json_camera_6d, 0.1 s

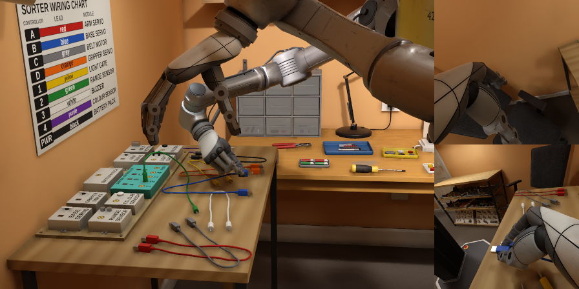R 65 73 1471, 72 69 7, -19 29 -94, 0, tips 17 39 134, 18 62 135, 7 48 68, -11 46 60. L -35 -22 806, 4 96 28, 98 -10 19, 104, tips 9 10 133, 25 -112 135, 6 -113 135, -11 -113 131. Base. Camera 545, -4 -96 -28
{"right": {"position": [0.065, 0.073, 1.471], "rotation": [0.665, -0.666, -0.340, -0.190, 0.289, -0.938], "gripper": 0.000, "thumb": [0.017, 0.039, 0.134], "index": [0.018, 0.062, 0.135], "middle": [0.007, 0.048, 0.068], "ring": [-0.011, 0.046, 0.060]}, "left": {"position": [-0.035, -0.022, 0.806], "rotation": [-0.207, -0.269, 0.941, 0.978, -0.098, 0.187], "gripper": 0.104, "thumb": [0.009, 0.010, 0.133], "index": [0.025, -0.112, 0.135], "middle": [0.006, -0.113, 0.135], "ring": [-0.011, -0.113, 0.131]}, "base": [0.000, 0.000, 0.000]}

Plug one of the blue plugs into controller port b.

{"right": {"position": [0.060, 0.065, 1.469], "rotation": [0.685, -0.631, -0.365, -0.233, 0.285, -0.930], "gripper": 0.000, "thumb": [0.019, 0.060, 0.126], "index": [0.021, 0.042, 0.127], "middle": [0.007, 0.049, 0.068], "ring": [-0.011, 0.047, 0.060]}, "left": {"position": [-0.035, -0.022, 0.806], "rotation": [-0.207, -0.270, 0.940, 0.978, -0.097, 0.187], "gripper": 0.104, "thumb": [0.009, 0.010, 0.133], "index": [0.025, -0.112, 0.135], "middle": [0.006, -0.113, 0.135], "ring": [-0.011, -0.113, 0.131]}, "base": [0.000, 0.000, 0.000]}
